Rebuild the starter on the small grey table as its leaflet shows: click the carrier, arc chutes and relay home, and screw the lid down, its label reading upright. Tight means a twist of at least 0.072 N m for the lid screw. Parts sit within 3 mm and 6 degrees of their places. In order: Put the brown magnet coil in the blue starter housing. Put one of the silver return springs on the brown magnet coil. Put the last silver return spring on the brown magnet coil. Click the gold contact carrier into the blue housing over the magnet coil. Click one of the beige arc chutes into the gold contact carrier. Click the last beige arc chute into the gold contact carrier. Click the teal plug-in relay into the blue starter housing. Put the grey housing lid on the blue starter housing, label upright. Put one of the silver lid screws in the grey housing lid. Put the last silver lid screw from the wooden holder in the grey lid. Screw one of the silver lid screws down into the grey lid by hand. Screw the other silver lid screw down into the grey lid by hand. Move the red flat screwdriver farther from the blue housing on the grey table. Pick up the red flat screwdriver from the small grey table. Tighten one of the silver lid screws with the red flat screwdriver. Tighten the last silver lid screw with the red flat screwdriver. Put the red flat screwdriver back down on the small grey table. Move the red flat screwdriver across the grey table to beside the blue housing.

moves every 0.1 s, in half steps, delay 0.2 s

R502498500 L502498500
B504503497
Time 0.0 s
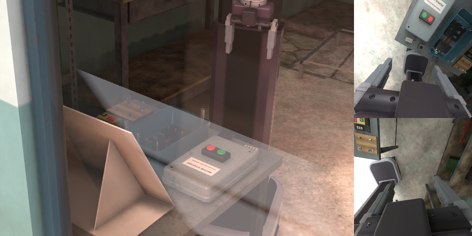C528 R419629700500600500405500532094e457515711 L545636596500600500405500532094e566524636

B514510488
L504500499 B527520477
B538527469
B543531464
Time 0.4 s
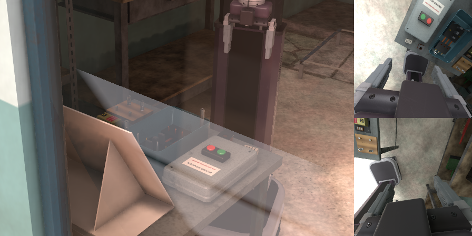C528 R420630700501600500406501535094e458515709 L543635594500600499406500535094e565525633

R503498492 B543530465
B537526470
B525518479
B511508490
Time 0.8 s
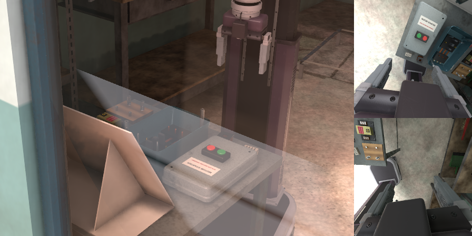C528 R425629689500600501410500544094e463515697 L536636570500600501410500544094e561525609

hold
hold
hold
hold
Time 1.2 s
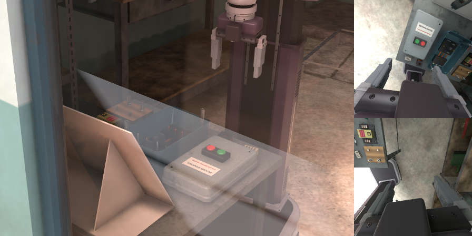C528 R425629690500600500411500546094e464514695 L534636569500600500411500546094e560524606

hold
hold
hold
hold
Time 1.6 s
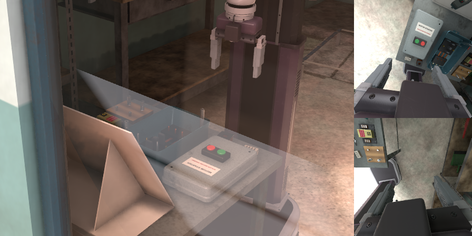C528 R425629689500600500411500546094e464515695 L534636568500600500411500546094e560525605

hold
hold
R502500498 L502502498
R502510498e500512500 L502510498e500512500
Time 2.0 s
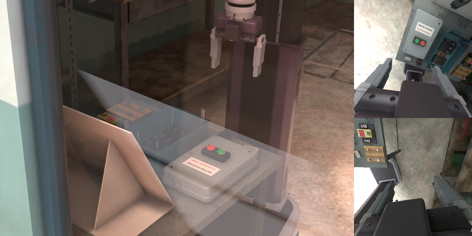C528 R425629690500600500411500546094e464515695 L534636569500600500411500546094e560524605

R504522501e500526500 L504522501e500526500
R504534503e500538500 L504536503e500538500
R502544502e498544500 L502544502e498546498
R502554500e492552499 L502556502e497554495
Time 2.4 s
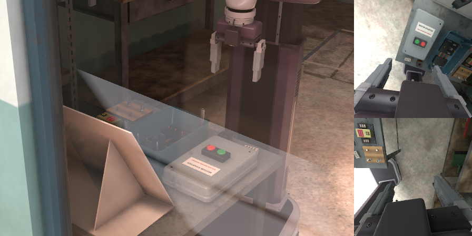C528 R425633690500600500411500546094e463517695 L534639569500600500411500546094e560527605

R504550501e496550499 L502550500e498550498
R504542501e500544500 L502542500e500544500
R504540503e500542500 L504538501e500542500
R504542503e498544500 L504542501e500544498
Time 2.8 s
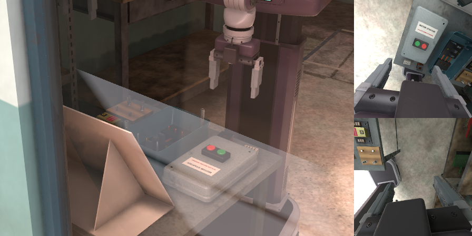C528 R425644690500600500411500546094e463527695 L534650569500600500411500546094e559537605

R502538500e500542500 L504540501e500542500
R502538500e502542498 L502540500e500542500
R502538500e500542500 L502540500e500542500
R504540501e500542500 L502540502e500542500
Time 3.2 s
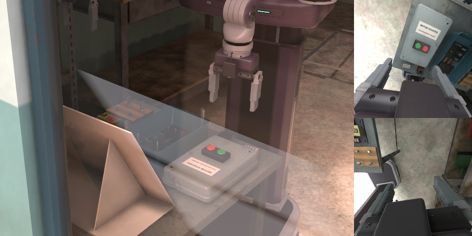C528 R425652690500600500411500546094e463536695 L534659569500600500411500546094e560546605

R502540500e498544500 L502540500e500542500
R502542500e500544500 L504542501e500544500
R502540500e500544500 L504542501e500544500
R504540501e500542500 L502540500e500542500
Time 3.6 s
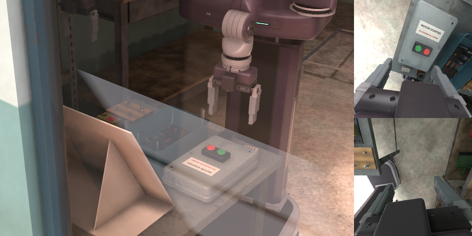C528 R425663690500600500411500546094e463547695 L534669569500600500411500546094e560557605

R504534501e502538500 L502536500e500540502
R502524502e506532501 L502526502e503532505
R502512502e506520501
hold
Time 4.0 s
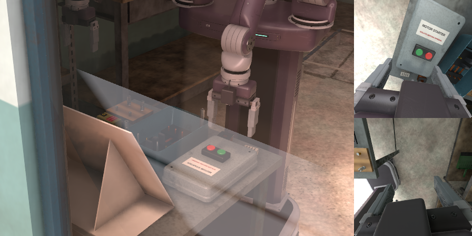C528 R425670690500600500411500546094e463553695 L534676569500600500411500546094e560563605

R502498500
hold
hold
L504502525500500500489
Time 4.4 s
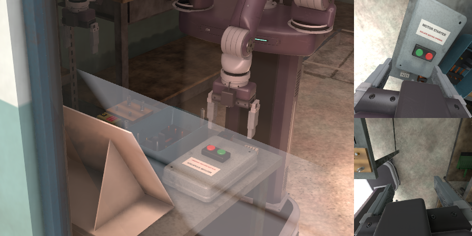C528 R425670690500600500411500546094e464556695 L534677569500600500411500546094e560566605

L504502553500502500467
L500502587
L499506609500504500483
L501518624500504500500
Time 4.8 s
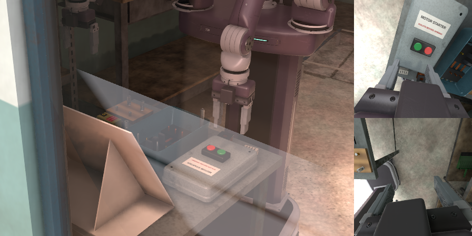C528 R425671690500600500411500546094e464556695 L534677576500600500411500547061e560564608

L501530620502504500500
L501546593502504500500
L500558561
L502564529
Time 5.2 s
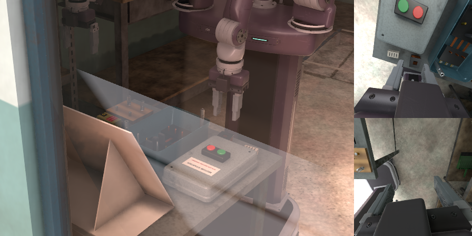C528 R425671690500600500411500546094e464556695 L534683602500600499413501549044e553561619

L503558509
L504540501
L504520501
L504506503
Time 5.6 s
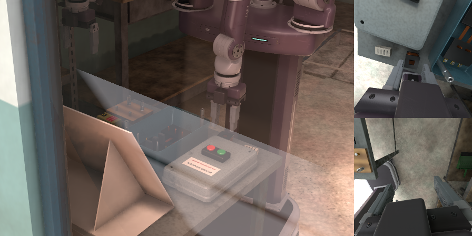C528 R425671690500600500411500546094e464556695 L534694605501600500413500550044e549568618

hold
L502500500
hold
L502502500
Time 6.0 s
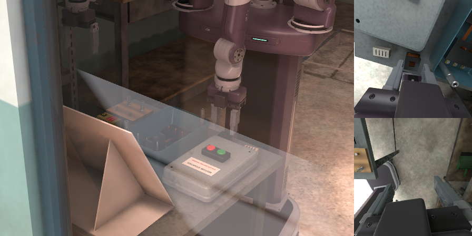C528 R425671690500600500411500546094e464556695 L534696606500600500413500550044e548571617

L504512501
L506522499
L506526499
L506524499
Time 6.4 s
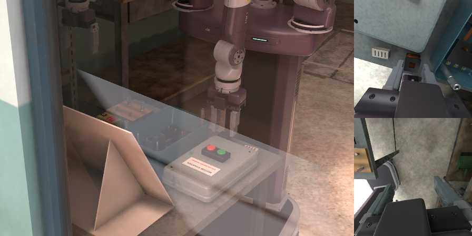C528 R425671690500600500411500546094e464556695 L534698605500600500413500550044e547572616

L504516501
hold
hold
hold
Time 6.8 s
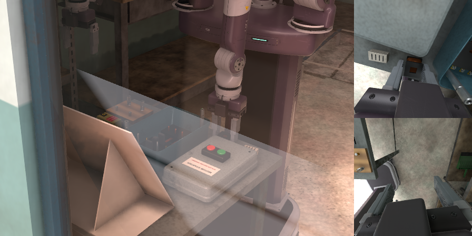C528 R425671690500600500411500546094e464556695 L535702605500600500413500550044e546576615

L502500500500500502460
L502500500500500502460
L504498501500502500460
hold
L502498500500500500463
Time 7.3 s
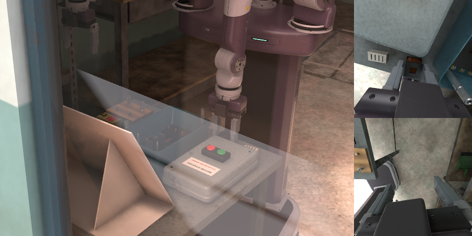C528 R425671690500600500411500546094e464556695 L535702605500600500413500550044e546576615

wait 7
L504498501
hold
hold
hold
L502476502
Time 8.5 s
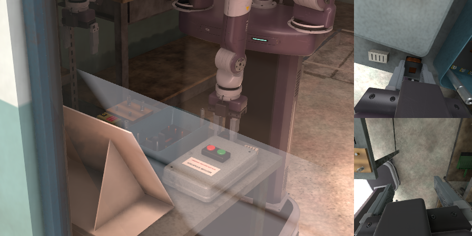C528 R425671690500600500411500546094e464556695 L535702605500600500413500550037e546576615

L502452502
L500424500500502500500
L492406497500504500500
L471400489500506500500
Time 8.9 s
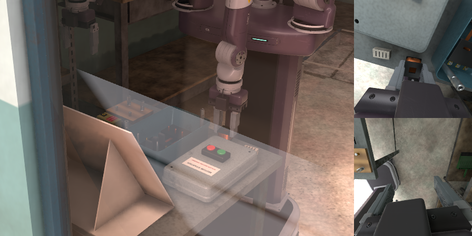C528 R425671690500600500411500546094e464556695 L535696605500600500413500550037e548572616

L444406483502508498500
L415430474502508498500
L394458467500508500500
L386488464500508502500
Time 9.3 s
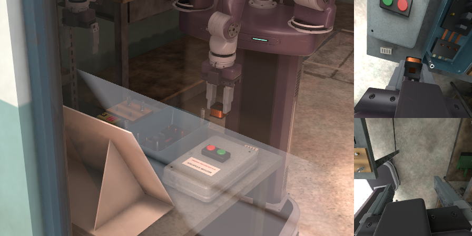C528 R425671690500600500411500546094e464556695 L527676603500600500416500554037e553558623

L384508463500508502500
L390528466500508502500
L399542470500508502500
L421554475499508504500
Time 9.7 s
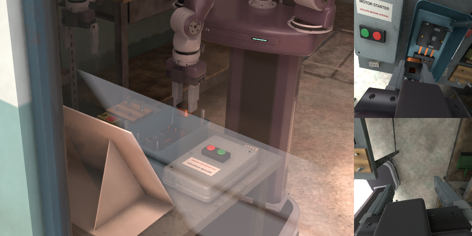C528 R425671690500600500411500546094e464556695 L503675595501600501419501558037e544565622

L446558483
L473544494497502504500
L490524498
L500508500
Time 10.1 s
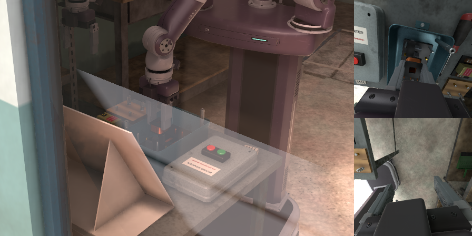C528 R425671690500600500411500546094e464556695 L488686591501600501421500562037e534583619

hold
hold
hold
L497502504500502500500
L495506505
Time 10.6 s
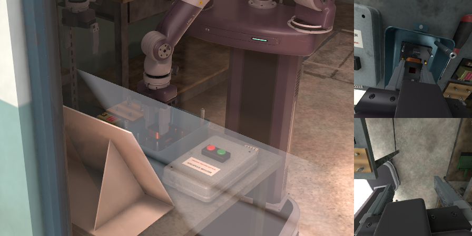C528 R425671690500600500411500546094e464556695 L488688591500600500422500562037e533586619

L497512506
L501518504500500502500
L504526503
L508532503
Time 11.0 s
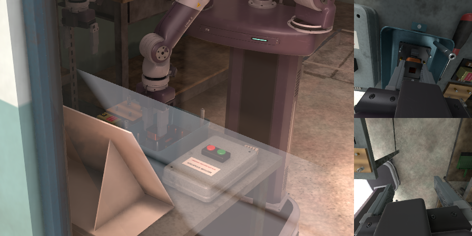C528 R425671690500600500411500546094e464556695 L486690591500600500422500563037e532588619

L508530503
L507524505
hold
L507504505
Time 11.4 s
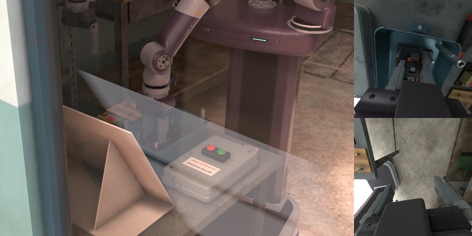C528 R425671690500600500411500546094e464556695 L486696591499600499422499563037e532592618

L507502505
hold
L507502505500500498514
L507502505500500498506
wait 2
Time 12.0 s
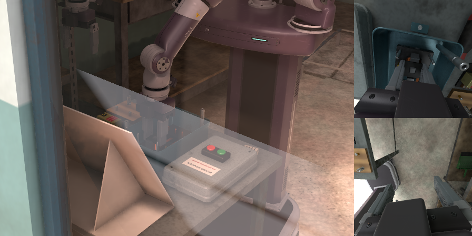C528 R425671690500600500411500546094e464556695 L486697591499600499422500563039e531593618

hold
hold
R518498489500490500494 L502478500
R536500475500478500480 L506454501
R562502455500460500500 L521434495500494502500
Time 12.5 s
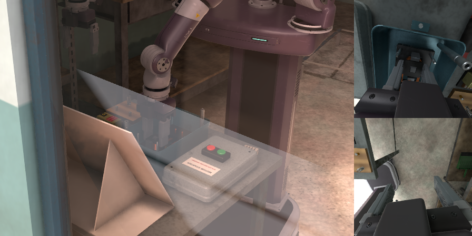C528 R425671690500600500411500546094e464556695 L487698592500600499422500563043e531593618

R578504441500448500486 L542428488502486500500
R592510433500438500500 L568434478502478500500
R596516432498434500484 L590448470500476498500
R596520430498434500500 L605462466500474498500
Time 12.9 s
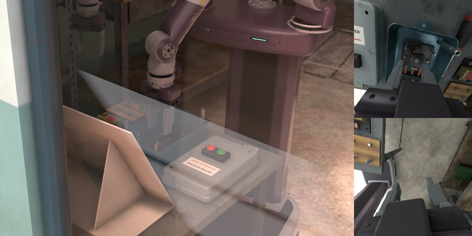C528 R435672681500600501402500522060e469553690 L491686590499600499419499559043e535582618

R594522430498434498488 L611470465500474498500
R594526430498434498500 L615478464500474498500
R596534432498434498500 L619482464500474498500
R591546435498436500500 L617486464500474498500
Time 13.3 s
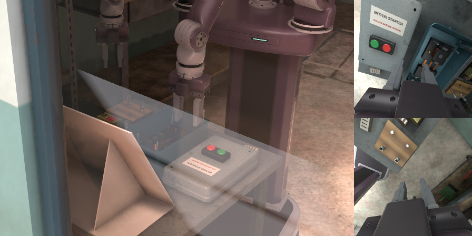C528 R454676667500600501403500476032e476553679 L510678584499600499410499544043e547569615

R580554442498438500500 L617486462500474498500
R557552460498450498500 L609490465500476498500
R532544479498464498500e511542471 L596492471500478498500e532490487
R513532492498480500500e507532491 L568496482500484498500e533490481
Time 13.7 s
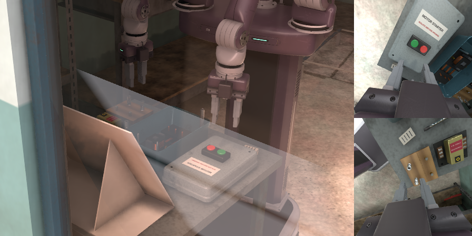C528 R474686652500600501427501431032e483562662 L537674575499600500403499525043e564561609

R504516499498490500500e504516499 L540496490500490500500
R500504500498496500500e498506498 L521496493
R500502502e498504500 L513498496500498498500
Re500502500 L506498499
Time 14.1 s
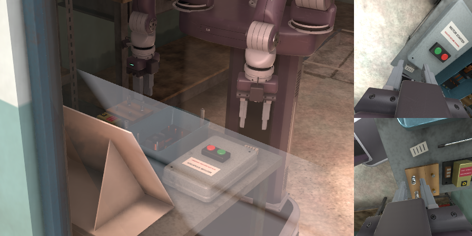C528 R476692650500600501437501422032e484566661 L549674571499600500401499515043e569559606

hold
R502498500
hold
hold
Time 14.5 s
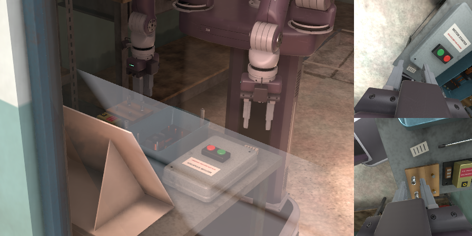C528 R476692650500600500437501422032e484567661 L550673570500600500401500515043e569559606

hold
hold
R502496502
hold
R502498502
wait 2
R500512500e500516500 Le500500498
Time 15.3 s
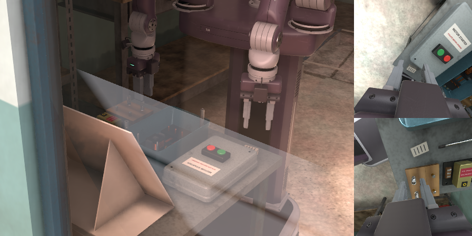C528 R476692650500600500437501422032e484566661 L550674570500600500401500515043e569559606

R500526500e500528500 Le501500496
R500532502e498534498 Le499500496
R500528502e496528497 Le499500496
R500518502e498518498
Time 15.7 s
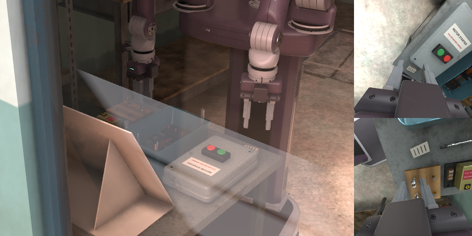C528 R476696650501600501437501422032e484569661 L550674570500600500401500515043e569559606

Re504508503 Le500502498
hold
hold
R502500502
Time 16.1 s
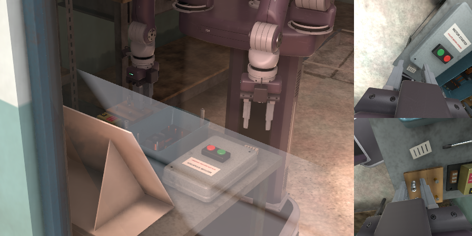C528 R476699650500600500437501422032e483574661 L550674570500600500401500515043e569559606

R502500500500498500468
hold
hold
hold
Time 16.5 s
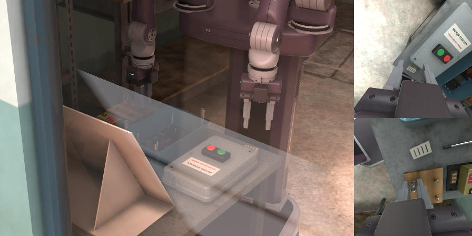C528 R476699650500600501438501422012e484574661 L550674570500600500401500515043e569559606

hold
R500498502
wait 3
R502482500
R502464500
R503452494
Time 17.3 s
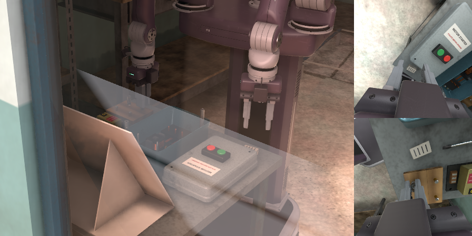C528 R476699650500600501438501422012e484573661 L550674570500600500401500515043e569559606

R504450486
R513454457500500500500
R524462427
R533474404
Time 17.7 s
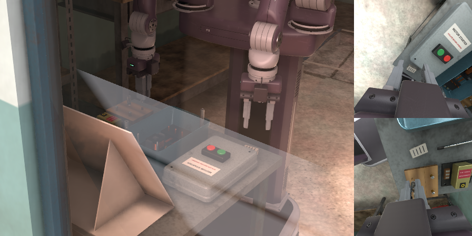C528 R477691649500600500438500422012e487566664 L550673571500600500401500515043e569559606

R537482393
R538488387
R538492387
R536500386
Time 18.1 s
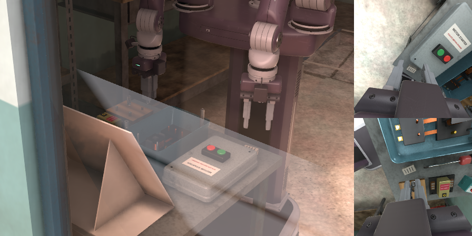C528 R482685631499600501438500422012e494564657 L550674570500600500401500515043e569559606

R534506386
R534512386
R533518392
R528528411
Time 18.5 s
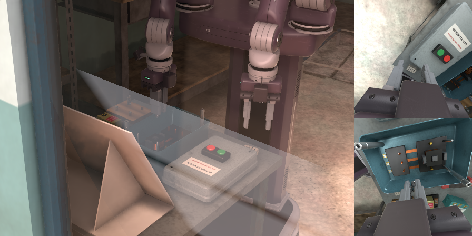C528 R489685607500600501438501422012e499571646 L550674570500600500401500515043e569559606

R520536438
R512530465
R506518487
R502508498
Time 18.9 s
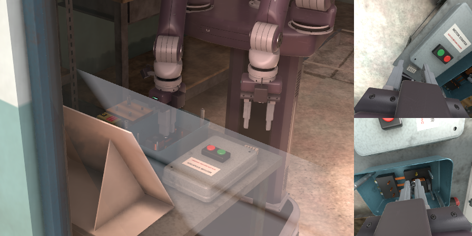C528 R495690589500600501438501422012e503582636 L550674570500600500401500515043e569559606

hold
hold
hold
R498500500
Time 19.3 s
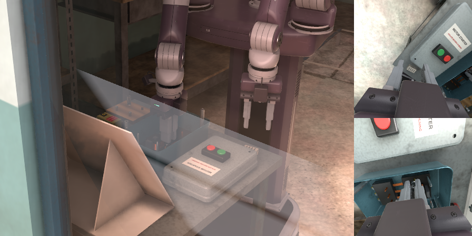C528 R495693587500600500438500422012e503585634 L550674570500600500401500515043e569559606

R496504497500502500500
R498510498
R500514500
R500518500
R500518500
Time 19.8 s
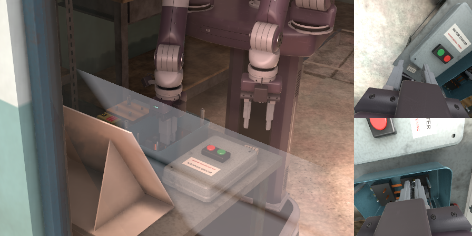C528 R495694586500600501437501422012e503587634 L550674570500600500401500515043e569559606

R500510500
hold
hold
R502498502498500500515
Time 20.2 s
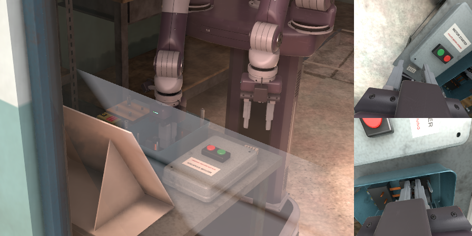C528 R495697586500600501437501422012e502589633 L550674570500600500401500515043e569559606

R502498502498500500508
R502498502500500500500
hold
R500500502
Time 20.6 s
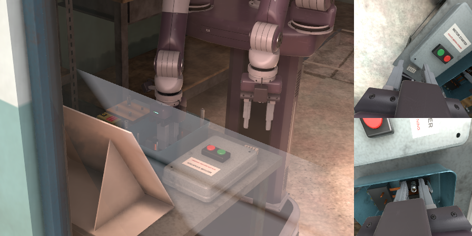C528 R495697586500600500437500422027e503589633 L550674570500600500401500515043e569559606

hold
hold
hold
R500474502
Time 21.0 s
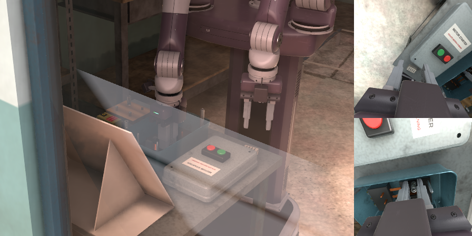C528 R495698586500600500437500422020e503589633 L550674570500600500401500515043e569559606

R499454506
R492446523500500500505
R482454548
R470468576
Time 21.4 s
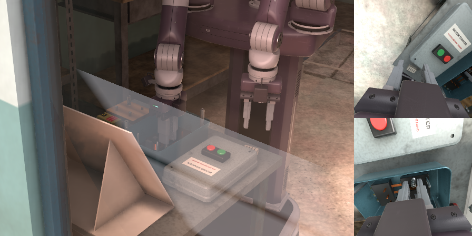C528 R495692587500600500437500422020e503585634 L550674570500600500401500515043e569559606

R460482599
R454492612
R452496612502500500504
R452498612
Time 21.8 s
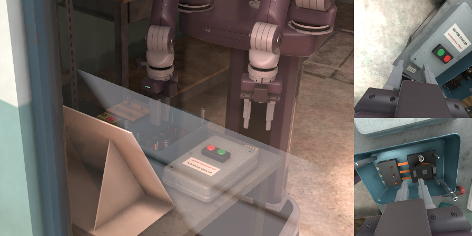C528 R488686603500600500437500422025e499574642 L550674570500600500401500515043e569559606

R454500612502500500503
R456502612
R456506614
R456510614
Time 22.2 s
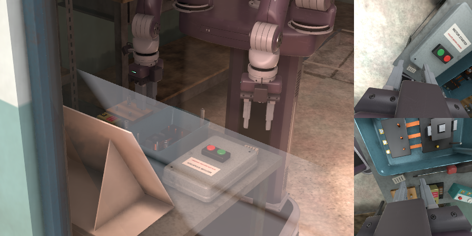C528 R478686625501600499437500422032e493567653 L550674570500600500401500515043e569559606

R456514612
R457518605
R459520595
R472518564
